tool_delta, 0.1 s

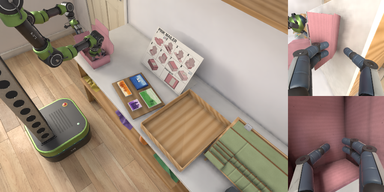R -297 1059 1163, 17 88 45, 71 -42 56, 28, tips 0 -23 146, 12 22 147, -12 22 147. L -469 1013 1347, 52 56 -65, -35 83 44, 35, tips 0 27 146, 12 -25 146, -12 -25 146. Base. Camera 1089, 3 80 60, 100 -4 0

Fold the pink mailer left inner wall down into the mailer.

R498492508500500500524t500477502i500500500m500500500 L498465526496500499501t500499500i500500500m500500500 B500500500
